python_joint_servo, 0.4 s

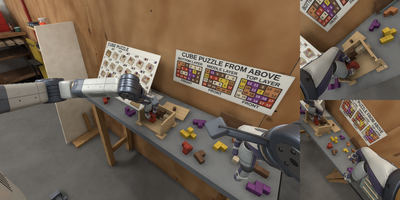R joints 105 74 -98 127 75 -62 39, 481 -251 192, 0 0 -100, 94 34 0, 33, tips 14 14 125, 15 79 125, 6 44 74, -10 40 65, -21 40 59. L joints 59 33 -67 103 33 -82 62, 596 108 54, 0 0 -100, -100 0 0, 6, tips 15 -32 124, 15 -63 125, 6 -44 66, -10 -41 58, -21 -41 53. Torso joints 705. Camera 198 -224 516, 62 53 -59, 65 -76 0
right.servo_j([1.830, 1.286, -1.716, 2.225, 1.302, -1.081, 0.678])
right.gripper.move(0.033)
right.move_thumb(0.014, 0.014, 0.125)
right.move_index(0.015, 0.079, 0.125)
right.move_middle(0.006, 0.044, 0.074)
right.move_ring(-0.010, 0.040, 0.065)
right.move_little(-0.021, 0.040, 0.059)
left.servo_j([1.038, 0.576, -1.172, 1.792, 0.582, -1.435, 1.080])
left.gripper.move(0.006)
left.move_thumb(0.015, -0.032, 0.124)
left.move_index(0.015, -0.063, 0.125)
left.move_middle(0.006, -0.044, 0.066)
left.move_ring(-0.010, -0.041, 0.058)
left.move_little(-0.021, -0.041, 0.053)
torso.move(0.705)

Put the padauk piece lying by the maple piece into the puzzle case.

right.gripper.move(0.032)
right.move_ring(-0.010, 0.040, 0.066)
right.move_little(-0.021, 0.039, 0.059)
left.servo_j([1.033, 0.571, -1.173, 1.789, 0.571, -1.437, 1.090])
left.gripper.move(0.000)
left.move_thumb(0.017, -0.039, 0.123)
left.move_index(0.016, -0.056, 0.123)
left.move_ring(-0.011, -0.041, 0.058)
